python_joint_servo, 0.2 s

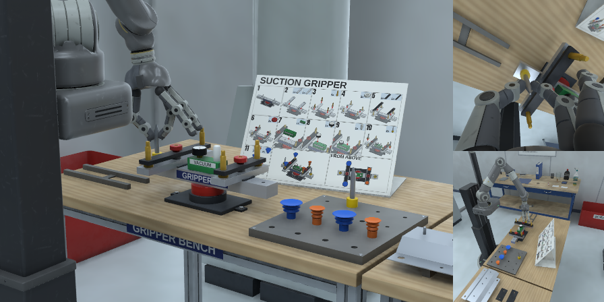R joints -57 37 -38 122 18 35 57, 485 144 156, 7 -14 -99, 43 -89 15, 6, tips 0 -17 176, 30 101 174, 0 12 178, -30 99 175. Torso joints 940. Base. Camera -924 -1084 555, 79 57 -24, 58 -81 -1
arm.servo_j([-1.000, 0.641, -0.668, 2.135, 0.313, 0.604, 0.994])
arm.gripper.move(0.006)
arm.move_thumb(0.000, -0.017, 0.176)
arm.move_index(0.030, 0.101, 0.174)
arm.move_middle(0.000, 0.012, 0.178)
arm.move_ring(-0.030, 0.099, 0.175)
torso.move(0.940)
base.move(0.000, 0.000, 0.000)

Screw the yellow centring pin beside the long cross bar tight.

arm.servo_j([-1.001, 0.639, -0.669, 2.136, 0.310, 0.603, 0.992])
arm.gripper.move(0.000)
arm.move_thumb(0.000, -0.011, 0.174)
arm.move_middle(0.000, 0.002, 0.174)
